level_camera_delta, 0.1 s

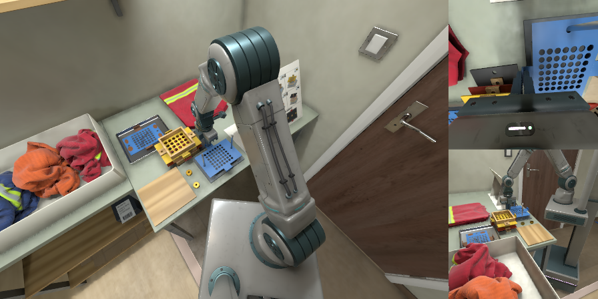R -79 655 455, 0 100 0, 62 0 -79, 3. Base. Head 6 57. Camera 703, 0 84 54, 100 0 0

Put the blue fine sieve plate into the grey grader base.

R500500500500500500514 B500500500
